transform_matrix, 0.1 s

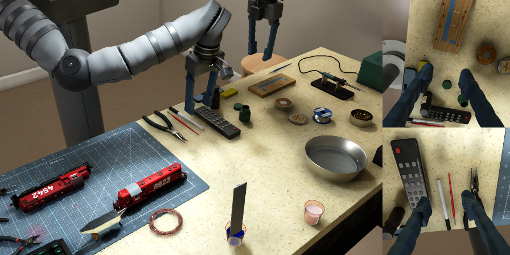R 484 78 91, -13 -1 -99, -15 -99 2, 50. L 503 362 155, 0 0 -100, 99 -16 0, 43. Camera 1032 -616 648, -52 63 -58, 77 64 0
right matrix: 0.981 -0.146 -0.128 0.484 -0.148 -0.989 -0.005 0.078 -0.126 0.024 -0.992 0.091; gripper: 0.050
left matrix: 0.156 0.988 0.004 0.503 0.988 -0.156 0.002 0.362 0.003 0.003 -1.000 0.155; gripper: 0.043

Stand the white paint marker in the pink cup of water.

right matrix: 0.967 -0.147 -0.208 0.468 -0.144 -0.989 0.029 0.091 -0.210 0.002 -0.978 0.072
left matrix: 0.155 0.988 0.003 0.503 0.988 -0.155 0.001 0.362 0.001 0.003 -1.000 0.155
